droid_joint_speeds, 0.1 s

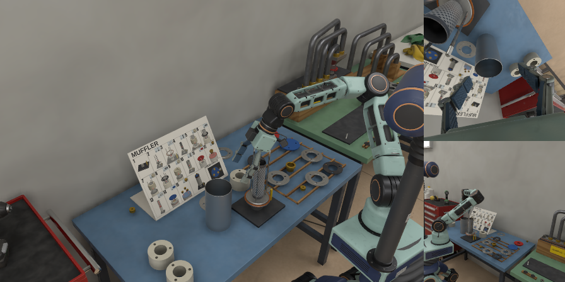R joints 33 51 102 112 -56 59 14, 402 341 286, 17 43 -89, -94 35 -1, 110. Torso joints 282. Base. Camera -459 984 1144, 71 -43 -57, -52 -85 0

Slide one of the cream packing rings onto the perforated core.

[0.00, 0.01, -0.01, -0.01, 0.00, 0.00, -0.01, 0.20, 0.000, -0.273, 0.040, 0.31]
